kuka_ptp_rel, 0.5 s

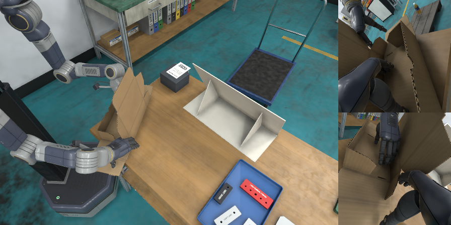R joints 8 13 8 92 40 -92 -69, 457 -175 889, 6 9 -99, 51 85 11, 96, tips 15 -12 123, 22 104 125, 4 106 126, -13 106 121, -28 104 102. L joints 3 13 -20 90 35 -78 -69, 444 19 865, 19 1 -98, -13 99 -2, 96, tips 15 12 122, 21 -109 123, 3 -107 125, -13 -107 122, -26 -104 103. Torso joints 660. Base. Camera 667 -589 1708, -2 61 -79, 100 3 0

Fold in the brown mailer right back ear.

R: SET_index({index_x -2.5, index_y -5.8, index_z 1.9})
R: SET_middle({middle_x -0.1, middle_y 0.2, middle_z -1.0})
L: GRIP(88.5)
L: SET_index({index_x 0.1, index_y 1.5, index_z 0.5})
L: SET_middle({middle_x 1.1, middle_y -0.2, middle_z 0.0})
L: SET_little({little_x -1.1, little_y -1.9, little_z -2.2})
